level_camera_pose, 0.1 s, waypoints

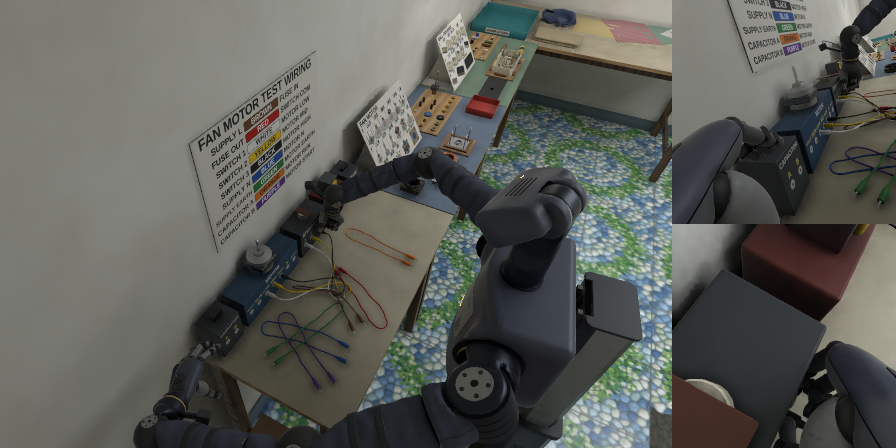R -46 1124 1093, -42 87 -26, 38 43 82, 1, tips 13 35 106, 19 55 108, 7 46 62, -10 44 55, -22 42 51. L -280 1011 508, 36 80 48, 13 47 -87, 96, tips 15 12 123, 21 -106 124, 4 -106 125, -13 -107 122, -28 -104 102. Camera 1166, 1 70 71, 100 -1 0
R489781523458587474538543582001t500500500i500500500m500500500r500500500l500500500 L430753377536580548513547413096t500500500i500500500m500500500r500500500l500500500

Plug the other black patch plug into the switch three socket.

R487781524458587474537543582000t507521488i504481485 L430753377536580549514547413096
